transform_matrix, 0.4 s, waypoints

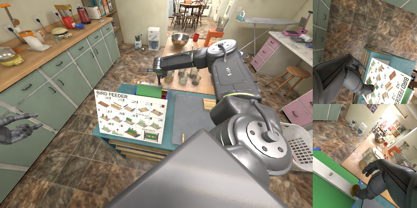R 599 -417 190, 0 -1 -100, 65 -76 0, 45, tips 13 10 105, 20 68 106, 5 68 105, -8 34 55, -18 33 50. L 505 202 356, 22 -89 -40, 2 -41 91, 25, tips 13 -13 105, 13 -66 106, 6 -37 62, -8 -34 56, -18 -33 50. Base. Head -35 52. Camera 116 -43 682, 50 -35 -79, -57 -82 0
right matrix: 0.759 0.651 -0.003 0.599 0.651 -0.759 -0.006 -0.417 -0.006 0.003 -1.000 0.190; gripper: 0.045; thumb: 0.013 0.010 0.105; index: 0.020 0.068 0.106; middle: 0.005 0.068 0.105; ring: -0.008 0.034 0.055; little: -0.018 0.033 0.050
left matrix: 0.975 0.016 0.221 0.505 0.208 -0.406 -0.890 0.202 0.075 0.914 -0.399 0.356; gripper: 0.025; thumb: 0.013 -0.013 0.105; index: 0.013 -0.066 0.106; middle: 0.006 -0.037 0.062; ring: -0.008 -0.034 0.056; little: -0.018 -0.033 0.050
base: 0.000 0.000 0.000
head: -0.611 0.906

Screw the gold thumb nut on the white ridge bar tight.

right matrix: 0.433 0.901 -0.001 0.587 0.901 -0.433 -0.006 -0.403 -0.005 0.002 -1.000 0.190; gripper: 0.046; ring: -0.008 0.034 0.056; little: -0.018 0.032 0.050
left matrix: 0.975 0.016 0.221 0.505 0.208 -0.407 -0.890 0.202 0.075 0.913 -0.400 0.355; middle: 0.005 -0.037 0.062; ring: -0.008 -0.034 0.055
head: -0.608 0.907
